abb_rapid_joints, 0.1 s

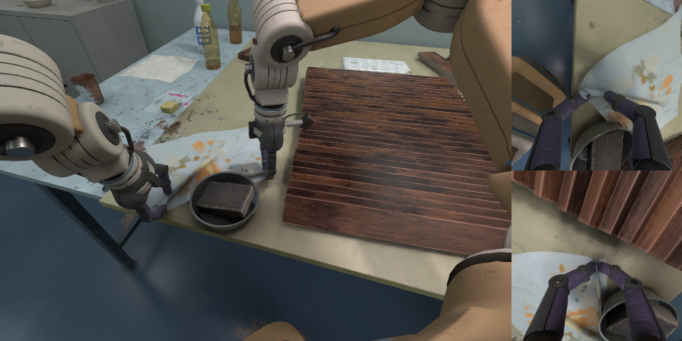R joints 129 25 -125 100 -65 26 1, 429 -242 796, 0 0 -100, -94 34 0, 0, tips 0 -6 146, 0 7 146. L joints 120 -3 -107 89 -61 6 -30, 456 -13 802, 30 -20 -93, 76 -54 36, 21, tips 0 19 146, 0 -18 146. Torso joints 309. Camera 118 -40 1178, 61 -34 -72, -48 -88 0
T_ROB_R: MoveAbsJ [129.5,25.1,-125.2,100.1,-65.3,26.0,1.3], vmax, fine, tool0;
T_ROB_R: g_MoveTo 0.0;
T_ROB_R: Set_thumb [0.0,-6.5,146.0];
T_ROB_R: Set_index [0.0,7.5,146.3];
T_ROB_L: MoveAbsJ [119.7,-2.5,-106.9,89.2,-61.0,5.5,-30.3], vmax, fine, tool0;
T_ROB_L: g_MoveTo 21.0;
T_ROB_L: Set_thumb [0.0,19.2,146.0];
T_ROB_L: Set_index [0.0,-18.4,146.4];
Set_torso [309.1];

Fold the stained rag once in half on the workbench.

T_ROB_R: MoveAbsJ [129.3,25.0,-125.2,100.0,-65.2,26.0,1.3], vmax, fine, tool0;
T_ROB_R: g_MoveTo 0.4;
T_ROB_R: Set_thumb [0.0,26.8,122.4];
T_ROB_R: Set_index [0.0,-38.7,109.0];
T_ROB_L: MoveAbsJ [122.0,-1.1,-105.5,90.1,-62.4,7.7,-30.5], vmax, fine, tool0;
T_ROB_L: g_MoveTo 22.9;
T_ROB_L: Set_thumb [0.0,19.0,146.4];
T_ROB_L: Set_index [0.0,-20.7,147.0];
